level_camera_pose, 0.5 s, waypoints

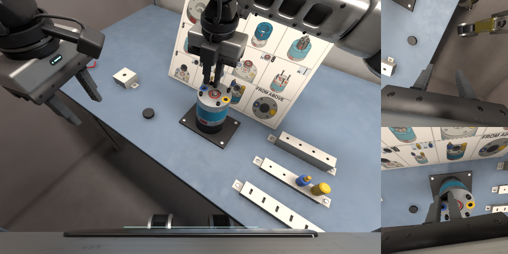R 54 298 332, 1 100 0, 88 0 -48, 16. L -199 247 204, 0 100 0, -36 0 -93, 50. Base. Head 0 57. Camera 441, 0 84 54, 100 0 0
R513574333501600500588500452016 L450562301500600500464500407050 B500500500 E500500

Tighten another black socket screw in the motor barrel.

R514574333501600501599499511016
